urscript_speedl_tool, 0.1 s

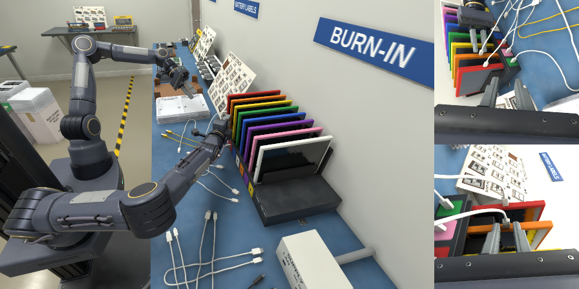R 53 462 720, 36 0 93, 0 -100 0, 21. L -112 420 877, 64 58 -51, -46 82 35, 26. Base. Camera 607, 1 64 77, 100 -1 0

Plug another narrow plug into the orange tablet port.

speedl(in_tool([0.002, -0.001, -0.004, 0.00, 0.00, 0.00]), a=5) # right
rq_move(194) # right
speedl(in_tool([0.000, 0.000, 0.000, 0.00, 0.00, 0.00]), a=5) # left
rq_move(194) # left
set_base([0.000, 0.000, 0.00])
